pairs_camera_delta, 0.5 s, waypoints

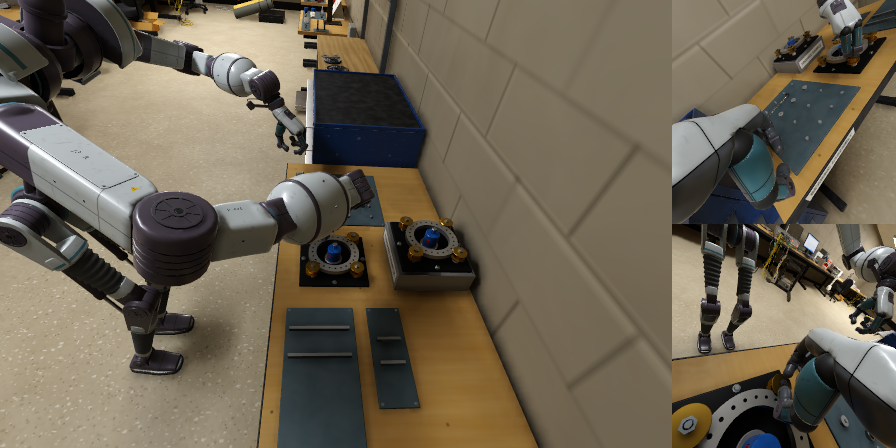R -67 30 1018, -7 74 67, -71 -51 48, 6, tips 24 39 134, 27 77 136, 9 55 92. L -169 -275 1264, -8 74 66, -93 -30 22, 9, tips 24 -37 133, 27 -79 135, 8 -54 93. Base. Camera 1554, 8 -74 -66

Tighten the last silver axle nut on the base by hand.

R: position x=+0 y=+1 z=-1 rotation rx=-0.8 ry=-0.9 rz=-0.4 grip=-6 thumb thumb_x=+0 thumb_y=+4 thumb_z=+0 index index_x=+0 index_y=-6 index_z=+0 middle middle_x=+0 middle_y=+0 middle_z=+0 | L: position x=-1 y=+0 z=-1 rotation rx=+0.0 ry=+0.0 rz=+0.0 grip=-1 thumb thumb_x=+0 thumb_y=+1 thumb_z=+0 index index_x=+0 index_y=+0 index_z=+0 middle middle_x=+0 middle_y=+0 middle_z=+0 | base forward=+0 left=+0 turn_left=+0.0
